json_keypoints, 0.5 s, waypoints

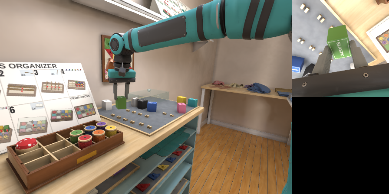R 659 -262 978, 9 -12 -99, 78 63 -1, 38. Camera 365 355 1136, 27 -94 -22, -96 -28 4
{"arm": {"points": [647.2, -247.3, 1096.3, 636.1, -280.5, 977.9, 681.0, -244.1, 977.6]}}

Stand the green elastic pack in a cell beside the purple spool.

{"arm": {"points": [681.9, -109.5, 1080.0, 694.6, -142.9, 962.5, 714.2, -93.8, 962.5]}}
